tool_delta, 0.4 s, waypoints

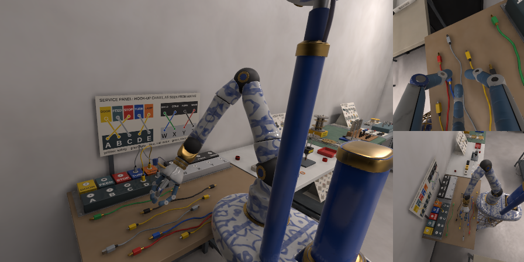R -123 498 683, -50 74 -45, 7 55 83, 27, tips 0 -22 147, 18 11 146, -18 11 146. Base. Camera 611, 2 30 95, 100 -6 0

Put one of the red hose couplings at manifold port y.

R452449573514494556499t500500500i501500500m500500500 B500500500
